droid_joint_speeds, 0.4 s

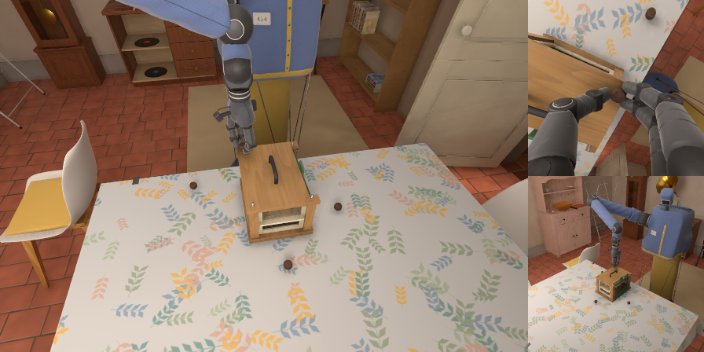R joints 119 40 -121 130 -67 9 -25, 602 -182 199, 0 0 -100, -93 -36 0, 15, tips 0 -19 176, 15 19 177, -15 17 176. Torso joints 670. Base. Camera 1288 -224 785, -67 11 -73, 16 99 0

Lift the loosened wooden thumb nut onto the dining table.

[0.05, -0.04, -0.06, 0.01, 0.04, 0.02, -1.77, 1.00, 0.000, 0.000, 0.000, 0.000, 0.000, 0.000, 0.000, 0.000, 0.000, -0.001, 0.000, 0.000, 0.000]
